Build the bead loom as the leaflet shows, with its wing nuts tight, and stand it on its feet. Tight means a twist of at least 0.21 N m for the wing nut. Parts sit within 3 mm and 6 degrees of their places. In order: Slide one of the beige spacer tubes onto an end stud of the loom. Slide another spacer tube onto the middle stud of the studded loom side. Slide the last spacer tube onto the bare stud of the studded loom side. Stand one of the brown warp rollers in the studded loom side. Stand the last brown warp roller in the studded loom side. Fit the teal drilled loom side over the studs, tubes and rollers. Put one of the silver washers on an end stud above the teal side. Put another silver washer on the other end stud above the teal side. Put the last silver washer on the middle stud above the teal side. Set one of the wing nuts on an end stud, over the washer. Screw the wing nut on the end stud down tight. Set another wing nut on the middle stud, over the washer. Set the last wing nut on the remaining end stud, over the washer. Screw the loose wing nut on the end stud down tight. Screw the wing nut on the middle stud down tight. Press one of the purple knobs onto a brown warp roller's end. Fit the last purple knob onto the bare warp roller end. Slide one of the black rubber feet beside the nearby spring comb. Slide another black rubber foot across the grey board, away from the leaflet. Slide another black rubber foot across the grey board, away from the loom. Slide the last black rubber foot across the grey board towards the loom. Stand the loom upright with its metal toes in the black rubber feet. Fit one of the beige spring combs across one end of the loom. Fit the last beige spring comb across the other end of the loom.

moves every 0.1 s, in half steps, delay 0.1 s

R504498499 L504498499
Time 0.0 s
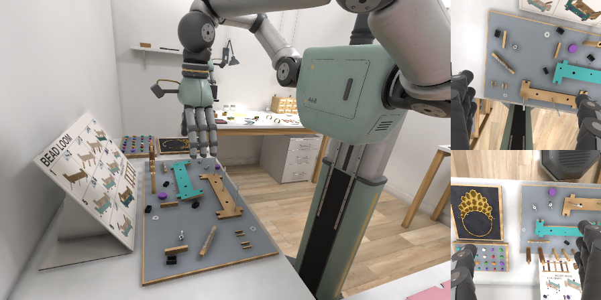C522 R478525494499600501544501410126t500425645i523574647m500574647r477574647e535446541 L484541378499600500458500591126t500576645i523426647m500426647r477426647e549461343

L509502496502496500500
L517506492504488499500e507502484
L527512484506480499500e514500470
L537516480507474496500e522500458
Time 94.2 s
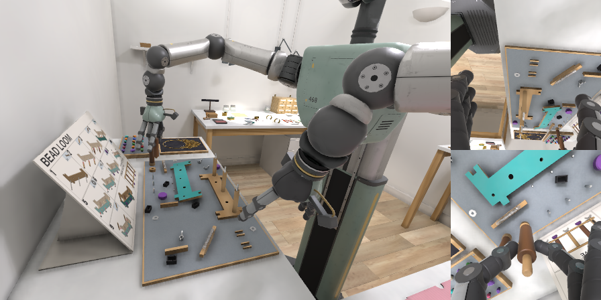C522 R439572454500600501480501402018t500482645i523588640m500518646r477585642e488478504 L534569350487591538405499469126t500576645i523426647m500426647r477426647e609487289

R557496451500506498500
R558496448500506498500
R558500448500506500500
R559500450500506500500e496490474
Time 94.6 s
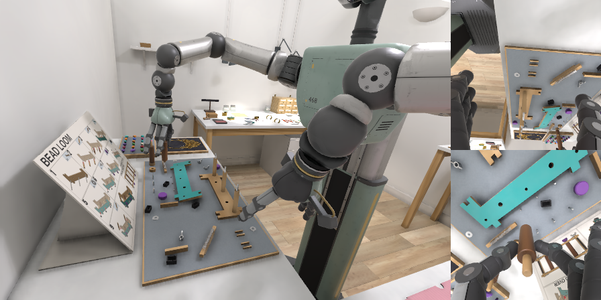C522 R451571443500600501475501403018t500482645i523588640m500518646r477585642e488477502 L534569350487591538405499469126t500576645i523426647m500426647r477426647e609487289

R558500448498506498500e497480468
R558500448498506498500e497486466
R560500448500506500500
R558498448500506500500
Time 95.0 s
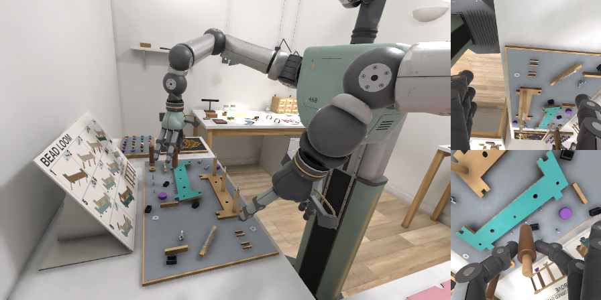C522 R465572430500600500470500405016t500483644i523588640m500516646r477585642e487475495 L534569350487591538405499469126t500576645i523426647m500426647r477426647e609487289

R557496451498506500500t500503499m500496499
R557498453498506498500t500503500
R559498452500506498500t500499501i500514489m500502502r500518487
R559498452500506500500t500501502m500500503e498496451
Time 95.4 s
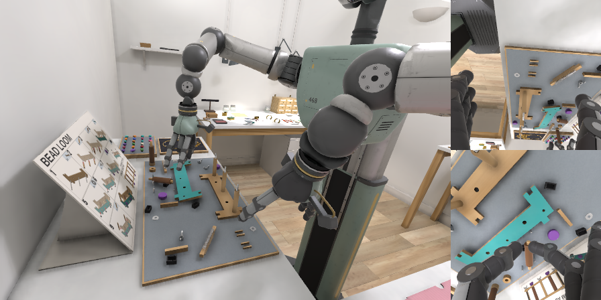C522 R476572420500600500466500406006t500487643i523588640m500511644r477585642e487475489 L534569350487591538405499469126t500576645i523426647m500426647r477426647e609487289

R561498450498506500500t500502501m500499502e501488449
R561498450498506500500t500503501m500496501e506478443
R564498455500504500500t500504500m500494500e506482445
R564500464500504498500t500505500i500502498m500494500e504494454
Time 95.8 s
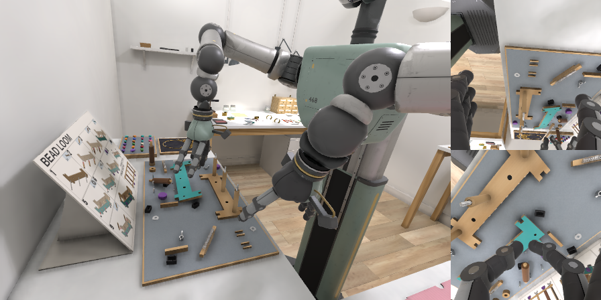C522 R489571409500600500462500408005t500488645i523600631m500510647r477602629e487472478 L534569350487591538405499469126t500576645i523426647m500426647r477426647e609487289

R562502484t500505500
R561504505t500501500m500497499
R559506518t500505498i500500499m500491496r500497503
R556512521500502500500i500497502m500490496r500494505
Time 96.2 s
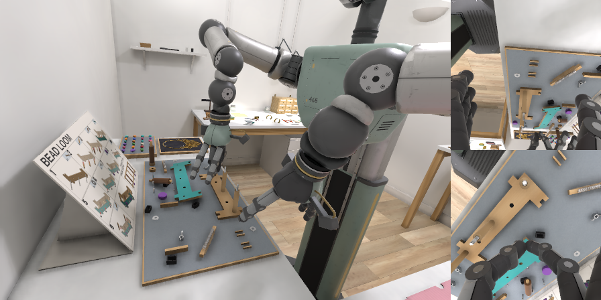C522 R504572405500600500460500408000t500491645i523600632m500506647r477603629e487472472 L534569350487591538405499469126t500576645i523426647m500426647r477426647e609487289

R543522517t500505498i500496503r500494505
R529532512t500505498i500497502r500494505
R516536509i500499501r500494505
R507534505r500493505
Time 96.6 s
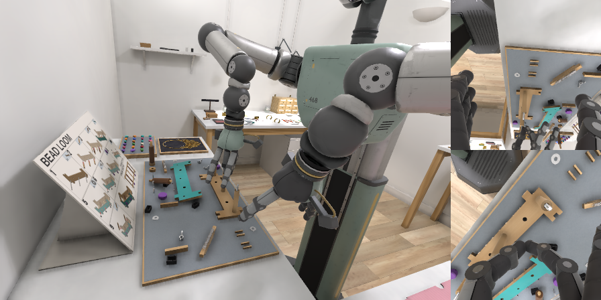C522 R511577408500600500459500409000t500492645i523592638m500505647r477597634e487475471 L534569350486591538405499469126t500576645i523426647m500426647r477426647e609487289

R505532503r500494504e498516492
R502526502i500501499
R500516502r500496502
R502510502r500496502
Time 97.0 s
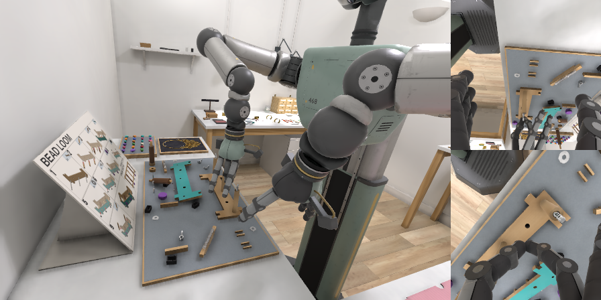C522 R512584408500600500459500409000t500492645i523592638m500505647r477590639e486479469 L534569350487591538405499469126t500576645i523426647m500426647r477426647e609488289

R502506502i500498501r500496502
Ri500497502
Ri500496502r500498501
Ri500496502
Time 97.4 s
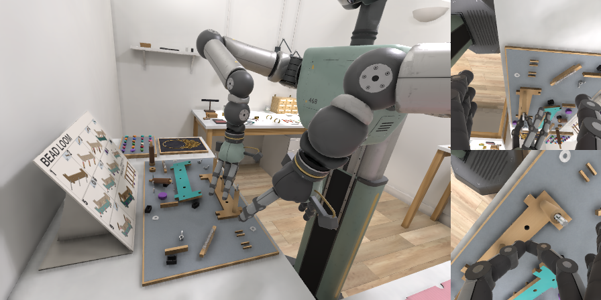C522 R512586408500600500459500409000t500492645i523588640m500505647r477585641e486480469 L534569350487591538405499469126t500576645i523426647m500426647r477426647e609488289

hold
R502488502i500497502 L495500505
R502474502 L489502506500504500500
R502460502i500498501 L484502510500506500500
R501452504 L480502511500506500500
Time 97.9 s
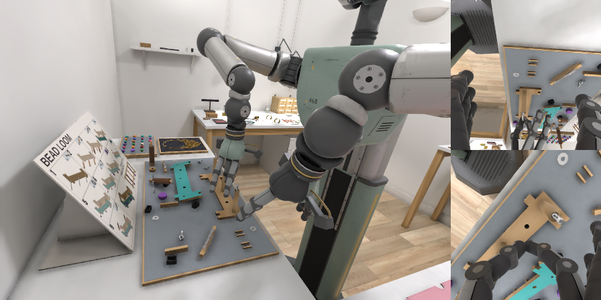C522 R513581408500600500460500409000t500492645i523585642m500505647r477584642e486477470 L532569351488591539404499471126t500576645i523426647m500426647r477426647e606487289

R495450505 L476502511500508500500
R485454507500500498500 L472504512498508500500
R466466514497500495500e501482541 L472504512498508500500
R445476522496500491500e498490556 L472504512500510500500
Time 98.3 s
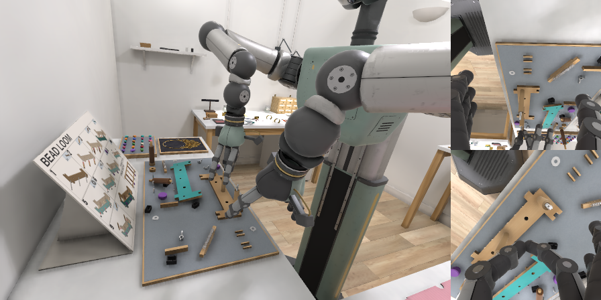C522 R509571409502600499459500409000t500492645i523584642m500505647r477584642e487472476 L526570352490592539403499477126t500576645i523426647m500426647r477426647e598487291

R430484528495500489500 L474504514500508500500
R418490528495500487500 L474506512500508500500
R413492531495500487500 L474506512500508500500
R413492531493502487500 L474506512500508502500
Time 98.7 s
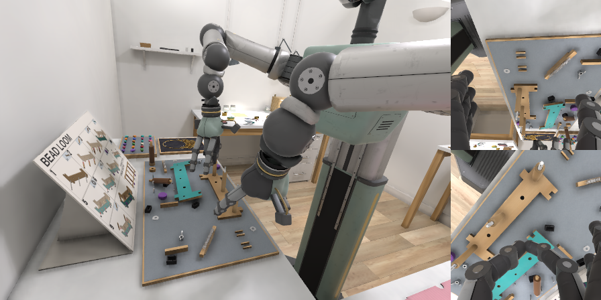C522 R494569414511599496460500409000t500492645i523584642m500505647r477584642e487472486 L521572354493592540402500483126t500576645i523426647m500426647r477426647e593486293

R415492531493502487500 L474504512500508502500
R417494532495500487500e501502512 L474504512500508500500
R419494530495500487500 L475506509498508500500
R422492527495500489500 L477506509498508500500
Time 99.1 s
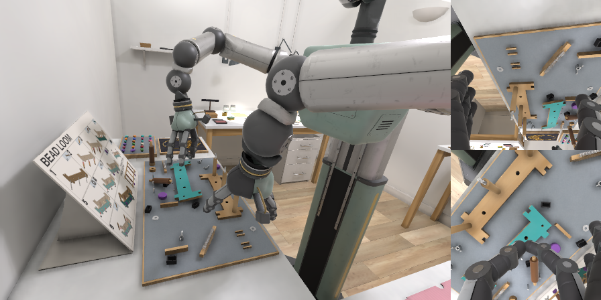C522 R476568421521597491459501409000t500492645i523584642m500505647r477584642e487474493 L515573357495591540401500489126t500576645i523426647m500426647r477426647e585486296

R437494522496502491500 L483502508500506500500
R454494516497502495500 L489500505500504502500
R479496509500500498500 L494498501500502502500
R497496503 L500498502
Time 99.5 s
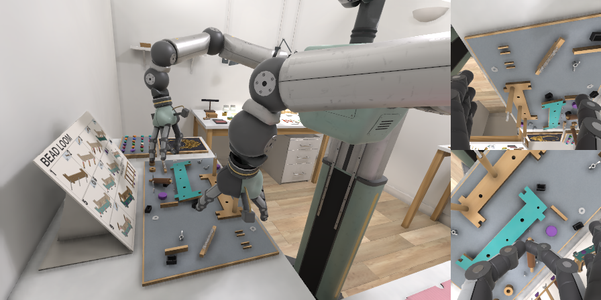C522 R463567425527595488458501409000t500492645i523584642m500505647r477584642e487475491 L511574358496592540400499493126t500576645i523426647m500426647r477426647e580486299

R502498500500500500500
hold
hold
hold
hold
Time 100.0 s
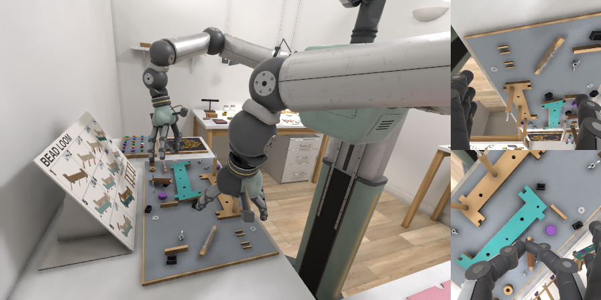C522 R463567425528595488459501409000t500491645i523584642m500505647r477584642e487475491 L511574358496591540400499493126t500576645i523426647m500426647r477426647e580486299

Rt500502500i500499501m500495498
Rt500486505i500497502m500511504r500497502
Rt500460507i500493503m500533506r500493503
Rt500446503i500491504m500559502r500491504
R502498502t500449497i500492503m500557496r500492503
Rt500464493r500495502
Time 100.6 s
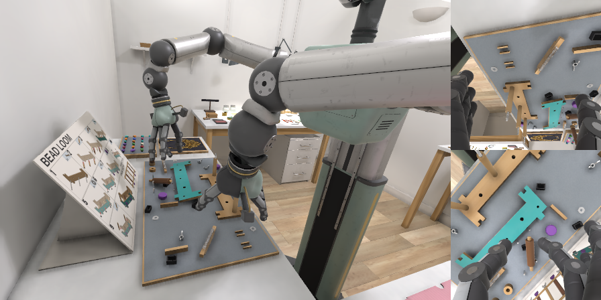C522 R463567425528595488459501409054t500463652i523578645m500534653r477579644e487475491 L511574358496591540400499493126t500576645i523426647m500426647r477426647e580486299

Rt500478494i500498501m500519495
Rt500488496
Rt500494498m500504499
R500500502t500500498i500496500m500497499r500495500
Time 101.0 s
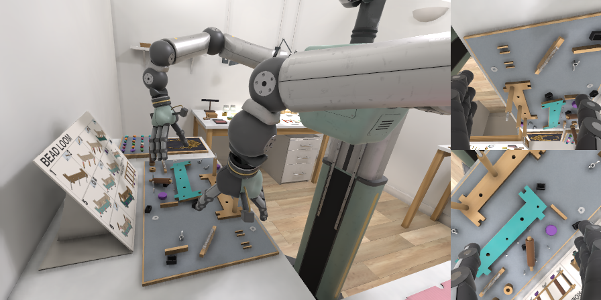C522 R463567425528595488458501409126t500427646i523574647m500573647r477574646e487475491 L511574358496591540400499493126t500576645i523426647m500426647r477426647e580486299

R497502503t500505499i500492500m500493499r500492500
R493506504t500508499i500490500m500490500r500490500
R487510507t500510500i500490500m500490500r500490500
R483512508t500509500i500490500m500489500r500490500
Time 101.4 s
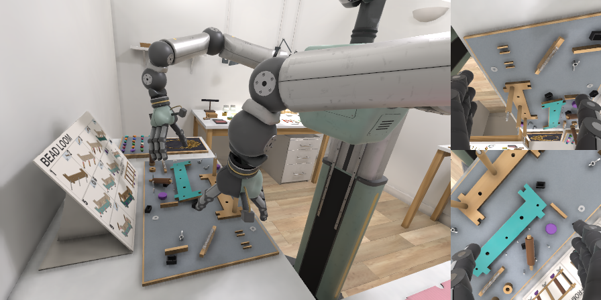C522 R461568425528595488459501409115t500433645i523565647m500565647r477564647e486476490 L511574358496591540400499493126t500576645i523426647m500426647r477426647e580486299

R481512508t500508500i500489500m500489500r500489500
R481514508t500506500i500489500m500489500r500489500
R483514508t500506499i500489500m500489500r500488500
R483512508t500507499i500489500m500489500r500488500
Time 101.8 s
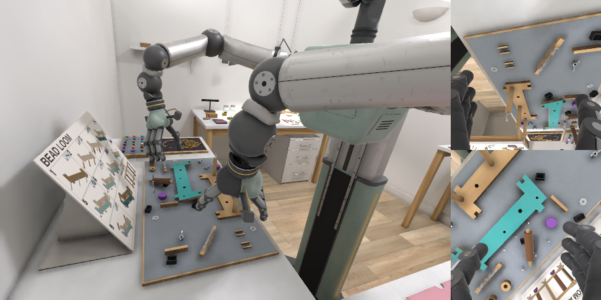C522 R456571427528595488459501409093t500441646i523552647m500552647r477551646e486478488 L511574358496592540400499493126t500576645i523426647m500426647r477426647e580486299

R481510508t500508499i500489500m500489500r500488500
R481512508t500509500i500489500m500488500r500488500
R483514508t500510500i500488500m500488500r500489500
R484514510t500510500i500488500m500488500r500488500 L502498500
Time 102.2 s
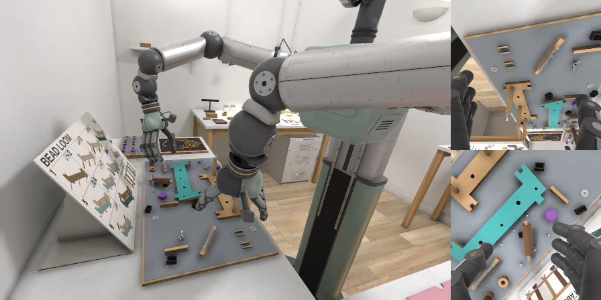C522 R452574428528595488459501409071t500450645i523539647m500538647r477537647e485479485 L511574358496592540400499493126t500576645i523426647m500426647r477426647e580486299

R482514510t500510500i500488500m500488500r500488500
R481514508t500510500i500494500m500495500r500495500
R483512508t500510500i500494500m500495500r500495500
R489514506t500511500m500497500
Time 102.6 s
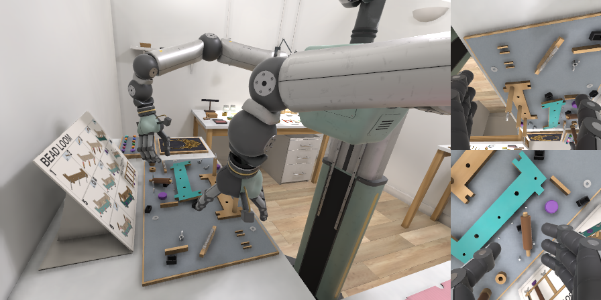C522 R447577430528595488459501409049t500460645i523528647m500527647r477527647e485482482 L511574358496592540400499493126t500576645i523426647m500426647r477426647e580486299

R497516503t500512500
R502518500t500502500i500497500m500498500r500498500
R506520499t500504499i500497499m500496499r500497499
R508520498t500502500i500500499m500499500r500499500
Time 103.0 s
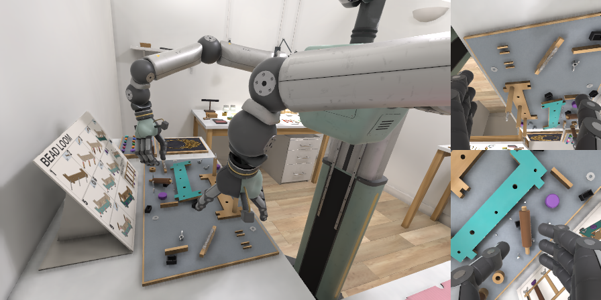C522 R446581431528595488459501409037t500470645i523524647m500524647r477524647e484484481 L511574358496592540400499493126t500576645i523426647m500426647r477426647e580486299

R510518500t500501500i500500499
R510518500t500504499i500499500m500499500r500499500
R508520500t500501500i500501500m500501500r500501500
R508520498
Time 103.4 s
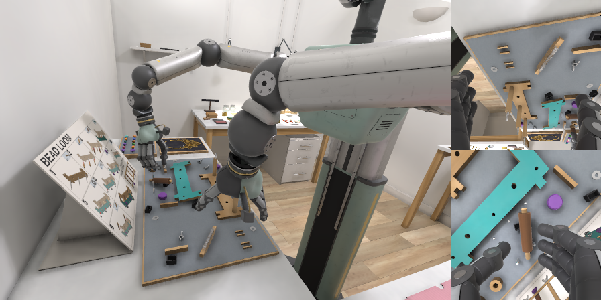C522 R448586430528595488459501409033t500472645i523523646m500523647r477523646e484487481 L511574358496591540400499493126t500576645i523426647m500426647r477426647e580486299

R507518496t500503500i500499500m500499500r500499500
R510518498t500505499m500498499e500508490
R510520498t500504499
R508516498t500500501i500501500m500501500r500501500
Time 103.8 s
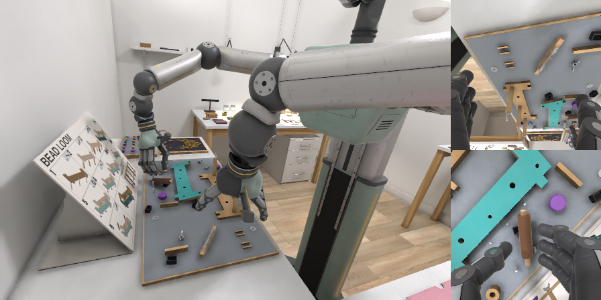C522 R449591429528595488459501409030t500475644i523522646m500522646r477522646e484489481 L511574358496591540400499493126t500576645i523426647m500426647r477426647e580486299

R508512498t500499501
R506506499
Rr500501500
hold
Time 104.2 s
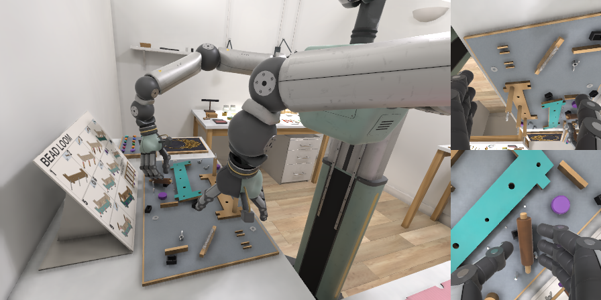C522 R450593429528595488459501409031t500474645i523523646m500523646r477523646e484490481 L511574358496591540400499493126t500576645i523426647m500426647r477426647e580486299

hold
R502500502
R504504501
R506510501
R506512501
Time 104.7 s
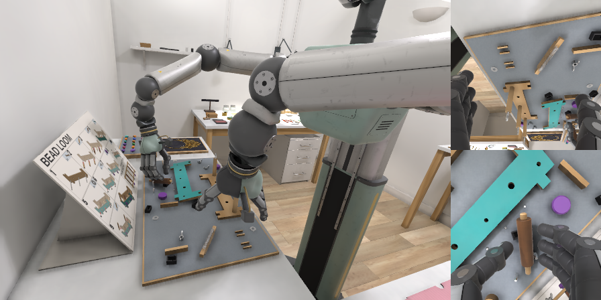C522 R450594429528595488459501409031t500474645i523524646m500523646r477524646e484491481 L511574358496591540400499493126t500576645i523426647m500426647r477426647e580486299

R506514501
R506516501
R508516500
R508514498
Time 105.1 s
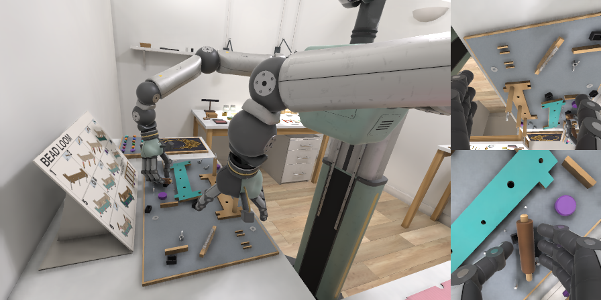C522 R451598429528595488459501409031t500474645i523524646m500523646r477524646e483493481 L511574358496591540400499493126t500576645i523426647m500426647r477426647e580486299

R506510499
R504506499
hold
R502500502
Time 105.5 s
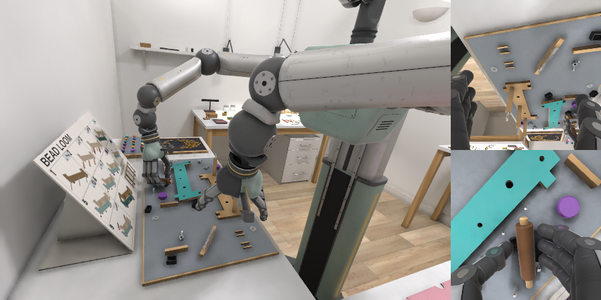C522 R451600428528595488459501409031t500474645i523524646m500523646r477524646e483494481 L511574358496591540400499493126t500576645i523426647m500426647r477426647e580486299

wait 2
Rt500502500i500499500m500499500r500499500
Rt500505500i500496500m500496500r500495500
Rt500505500
Rt500505500i500496500m500496500r500495500
Rt500505500i500496500m500496500r500495500
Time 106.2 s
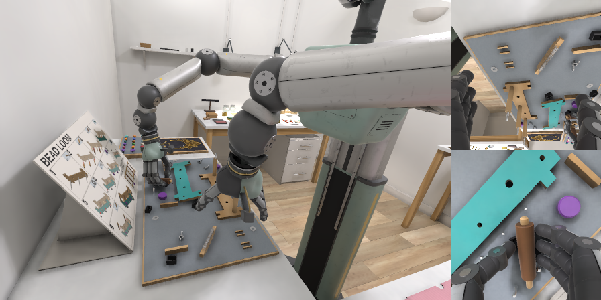C522 R451600429528595488458501409024t500478645i523520646m500520646r477519646e483494481 L511574358496591540400499493126t500576645i523426647m500426647r477426647e580486299

Rt500505500i500496500m500496500r500495500
Rt500505500i500496500m500496500r500495500
Rt500501500i500499500m500495500r500501500
Rt500504499m500499500r500499500
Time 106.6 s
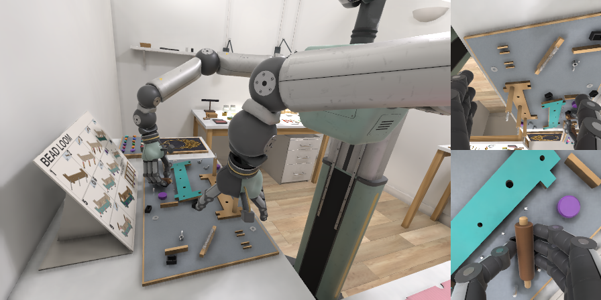C522 R451600429528595488458501409018t500480646i523517646m500517647r477516647e483494481 L511574358496591540400499493126t500576645i523426647m500426647r477426647e580486299

Rt500507497i500498499m500499499r500497499
Rt500509496i500497499m500497498r500495498
hold
Rt500509497i500496499m500496499
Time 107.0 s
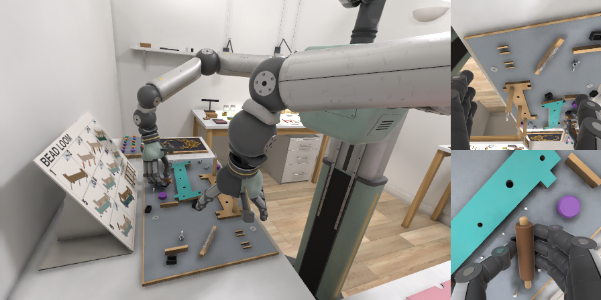C522 R451600429528595488459501409017t500482645i523517646m500517646r477516646e483494481 L511574358496591540400499493126t500576645i523426647m500426647r477426647e580486299

Rr500496499
hold
hold
R502494500
R502490500
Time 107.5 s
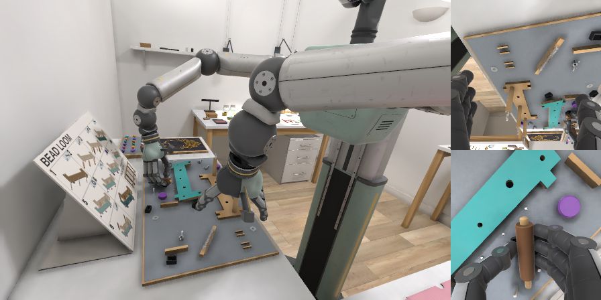C522 R451600429528595488459501409017t500482645i523517646m500517647r477516647e483494481 L511574358496591540400499493126t500576645i523426647m500426647r477426647e580486299

R504486501
R504484501
R502482502
R502480502
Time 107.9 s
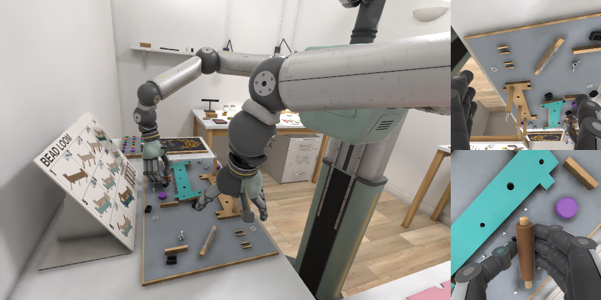C522 R452597428527595488458501409017t500482645i523517646m500517647r477516647e483492482 L511574358496591540400499493126t500576645i523426647m500426647r477426647e580486299

R502480502
R502480500
R502484500
R504488501
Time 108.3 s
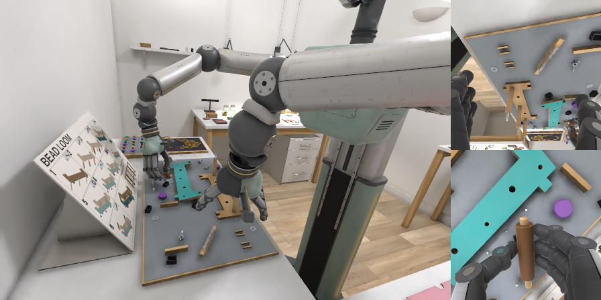C522 R451594428527595488458501409017t500482645i523517646m500517647r477516647e484491482 L511574358496591540400499493126t500576645i523426647m500426647r477426647e580486299

hold
R502496502
hold
hold
R502490502
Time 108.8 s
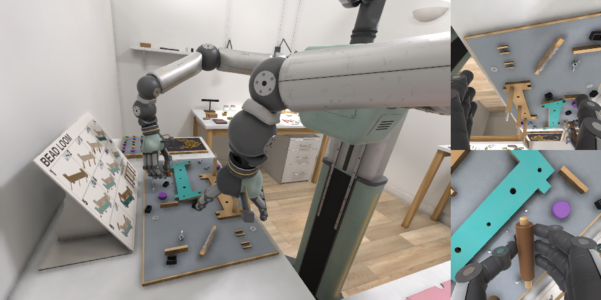C522 R452593428528595488458501409017t500482645i523517646m500517647r477516647e484490483 L511574358496591540400499493126t500576645i523426647m500426647r477426647e580486299

R502482502
R502474502
R504468501500500502500
R504468499499498504500t500507498m500495499
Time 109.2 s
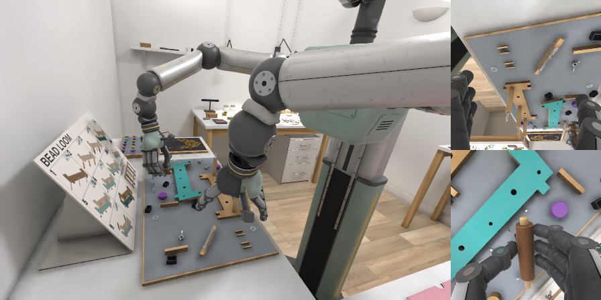C522 R451589429527595488458500409017t500482645i523517646m500517647r477516647e484487484 L511574358496591540400499493126t500576645i523426647m500426647r477426647e580486299

R504470499498494509500e505476511
R506474501497492513500e505474523
R507474503494492518500
R508474500492490520500
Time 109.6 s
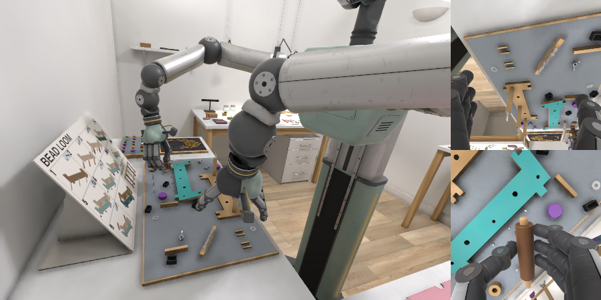C522 R452584429522597488462497408017t500482645i523517646m500517647r477516647e485483488 L511574358496591540400499493126t500576645i523426647m500426647r477426647e580487299

R509476504494490520500
R507476503494490520500
R506478501492488520500
R509478502492488520500
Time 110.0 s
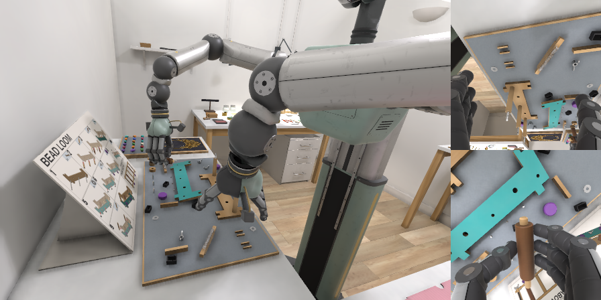C522 R453578429506598483471486405017t500482645i523517646m500516647r477516647e487479500 L511574358496591540400499493126t500576645i523426647m500426647r477426647e580486299

R509478502494490520500
R509476502494490520500
R511478502494490520500
R509478502494490520500
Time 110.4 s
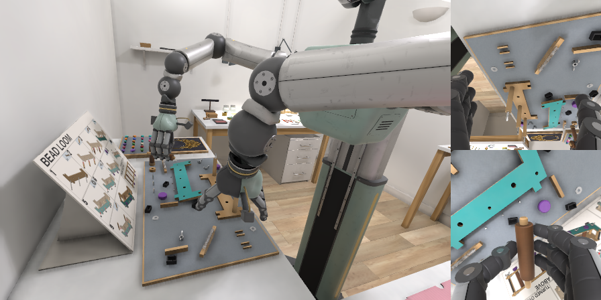C522 R454574429493597478482477404017t500482645i523517646m500516647r477516647e490477509 L511574358496591540400499493126t500576645i523426647m500426647r477426647e580486299

R508478500494490520500
R509478502492490520500
R509480502492490520500e515496530
R507484505494490520500
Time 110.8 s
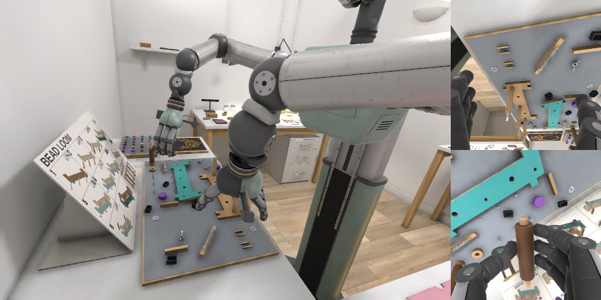C522 R455570429482595473492471405017t500482645i523517646m500516647r477516647e493477515 L511574358496591540400499493126t500576645i523426647m500426647r477426647e580486299

R507488505495490522500
R509492502495488522500
R507492503494488520500
R507492503494490520500
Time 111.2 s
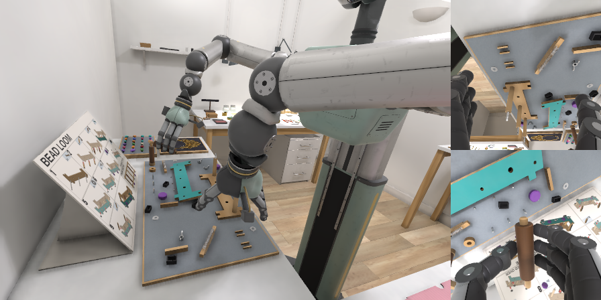C522 R455567430469589466506467406017t500482645i523517646m500516647r477516647e497478523 L511574358496591540400499493126t500576645i523426647m500426647r477426647e580487299

R507492503492490520500
R507492503492490520500e516532533
R507492505494490520500e516534533
R507494505494490520500e517526531
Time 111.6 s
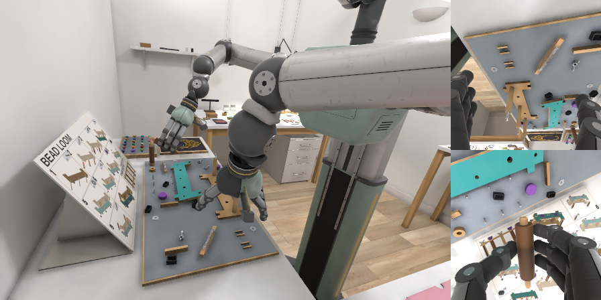C522 R456566430459581459518463409017t500482645i523517646m500516647r477516647e500484531 L511574358496591540400499493126t500576645i523426647m500426647r477426647e580487299

R507494503492490520500
R507494503492490520500
R507492503494490520500
R506494501495488522500
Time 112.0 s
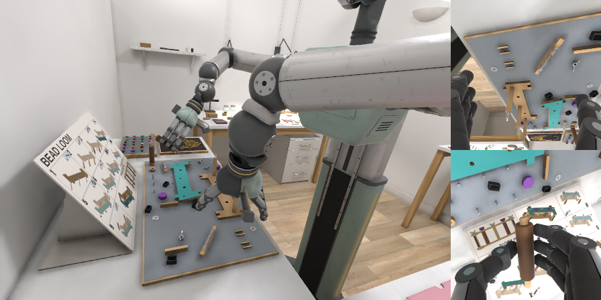C522 R456565431451572452530463412017t500482645i523517646m500516647r477516647e505489538 L511574358496592540400499493126t500576645i523426647m500426647r477426647e580487299

R506494501493488522500
R506494501492490520500
R506492501492490520500
R505492503494490520500
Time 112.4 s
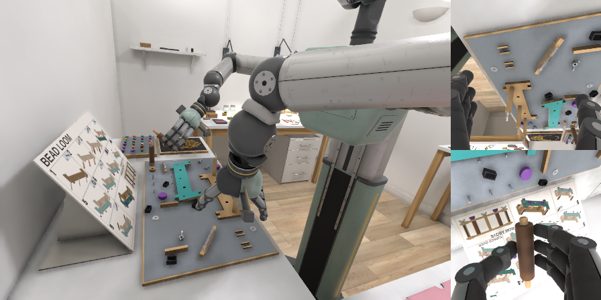C522 R457564430445563445542464417017t500482645i523517646m500516647r477516647e509493542 L511574358496592540400499493126t500576645i523426647m500426647r477426647e580487299

R507494503494490520500
R506494501492488520500
R504494501492488520500
R505492503493490522500m500495497r500497499
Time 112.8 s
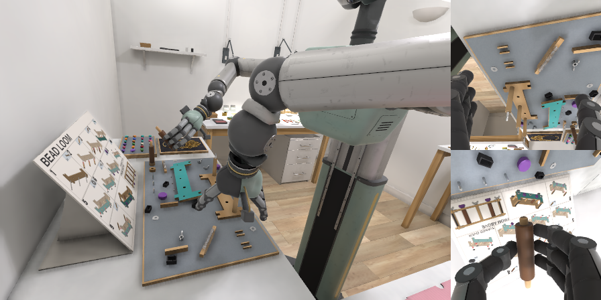C522 R457562431441551437555468423017t500482645i523517646m500516647r477516647e515498548 L511574358496592540400499493126t500576645i523426647m500426647r477426647e580487299

R507492503493490522500
R507494503492488520500
R505494503494490520500
R505496503497494513500
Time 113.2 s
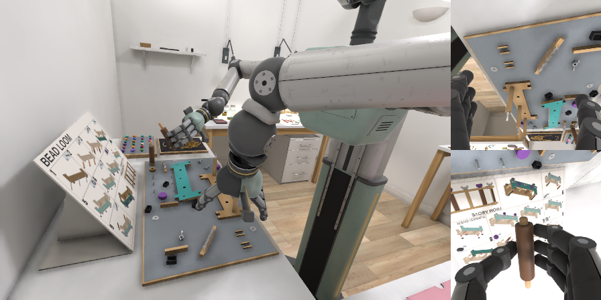C522 R458561431439539431564472428017t500482645i523517646m500516646r477516647e518500550 L511574358496592540400499493126t500576645i523426647m500426647r477426647e580487299

hold
hold
hold
hold
R504496499498496509500
